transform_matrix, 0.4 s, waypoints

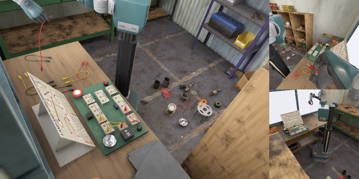R 296 -402 1171, -44 29 -85, 55 83 0, 1, tips 18 34 108, 19 55 108, 7 45 62, -10 43 56, -22 42 51. Base. Camera 1211 182 1791, -67 -3 -74, -19 97 14
matrix: -0.705 0.554 -0.442 0.296 0.472 0.832 0.291 -0.402 0.529 -0.004 -0.849 1.171; gripper: 0.001; thumb: 0.018 0.034 0.108; index: 0.019 0.055 0.108; middle: 0.007 0.045 0.062; ring: -0.010 0.043 0.056; little: -0.022 0.042 0.051
base: 0.000 0.000 0.000

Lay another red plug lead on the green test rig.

matrix: -0.708 0.549 -0.444 0.346 0.467 0.836 0.289 -0.328 0.530 -0.003 -0.848 1.184; gripper: 0.000; thumb: 0.019 0.045 0.102; index: 0.021 0.046 0.103; ring: -0.011 0.044 0.055
